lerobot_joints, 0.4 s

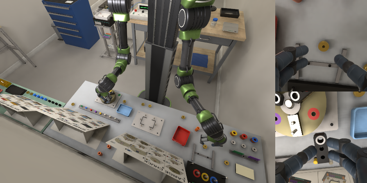R joints -17 5 103 -42 -110 -94, 481 -170 961, 0 1 -100, -12 99 0, 15, tips 0 -15 144, 12 17 146, -12 18 146. L joints 41 11 91 -34 -81 -122, 412 582 932, 0 0 -100, -17 99 0, 42, tips 0 30 146, 12 -29 147, -12 -29 147. Torso joints 741. Base. Camera 798 337 1808, -48 -32 -81, -50 86 -4
{"right_j1.pos": -16.9, "right_j2.pos": 5.1, "right_j3.pos": 103.4, "right_j4.pos": -42.2, "right_j5.pos": -110.2, "right_j6.pos": -94.2, "right_grip.pos": 12, "right_thumb_x.pos": 0.0, "right_thumb_y.pos": -15.2, "right_thumb_z.pos": 143.7, "right_index_x.pos": 11.5, "right_index_y.pos": 16.6, "right_index_z.pos": 145.8, "right_middle_x.pos": -11.5, "right_middle_y.pos": 17.6, "right_middle_z.pos": 145.8, "left_j1.pos": 40.5, "left_j2.pos": 10.6, "left_j3.pos": 91.5, "left_j4.pos": -33.7, "left_j5.pos": -80.7, "left_j6.pos": -121.7, "left_grip.pos": 33, "left_thumb_x.pos": 0.0, "left_thumb_y.pos": 30.3, "left_thumb_z.pos": 145.6, "left_index_x.pos": 11.5, "left_index_y.pos": -28.7, "left_index_z.pos": 146.5, "left_middle_x.pos": -11.5, "left_middle_y.pos": -28.6, "left_middle_z.pos": 146.8, "t1.pos": 741.3, "forward.pos": 0.0, "left.pos": 0.0, "turn_left.pos": 0.0}

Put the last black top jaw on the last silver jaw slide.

{"right_j1.pos": -11.3, "right_j2.pos": -0.5, "right_j3.pos": 109.2, "right_j4.pos": -41.9, "right_j5.pos": -107.1, "right_j6.pos": -98.3, "right_grip.pos": 0, "right_thumb_x.pos": 0.0, "right_thumb_y.pos": -6.6, "right_thumb_z.pos": 140.3, "right_index_x.pos": 11.5, "right_index_y.pos": 7.7, "right_index_z.pos": 142.8, "right_middle_x.pos": -11.5, "right_middle_y.pos": 10.7, "right_middle_z.pos": 143.7, "left_j1.pos": 40.5, "left_j2.pos": 10.6, "left_j3.pos": 91.5, "left_j4.pos": -33.8, "left_j5.pos": -80.7, "left_j6.pos": -121.7, "left_grip.pos": 33, "left_thumb_x.pos": 0.0, "left_thumb_y.pos": 30.3, "left_thumb_z.pos": 145.6, "left_index_x.pos": 11.5, "left_index_y.pos": -28.8, "left_index_z.pos": 146.4, "left_middle_x.pos": -11.5, "left_middle_y.pos": -28.7, "left_middle_z.pos": 146.7, "t1.pos": 741.3, "forward.pos": 0.1, "left.pos": 0.0, "turn_left.pos": 0.0}
